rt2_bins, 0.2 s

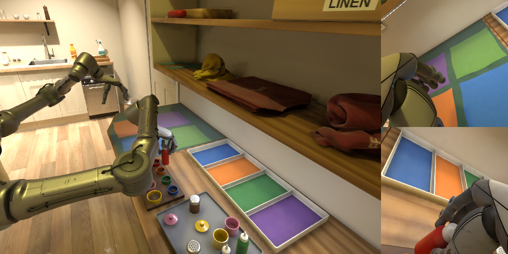R 705 -134 147, 0 -1 -100, 85 -53 1, 28, tips 15 27 134, 26 70 135, 6 72 135, -11 46 60. L 637 244 301, 0 0 -100, -100 0 0, 104, tips 9 10 133, 25 -112 135, 7 -113 135, -11 -113 131. Base. Camera 280 -839 699, 56 69 -46, 78 -62 2

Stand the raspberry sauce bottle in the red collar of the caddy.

0 125 160 128 129 128 130 223 128 128 128 128 128 128 128 128 128 128 128 128 128 128 128 128 128 128 0 128 128 128 128 128 128 128 128 128 128 128 128 128 128 128
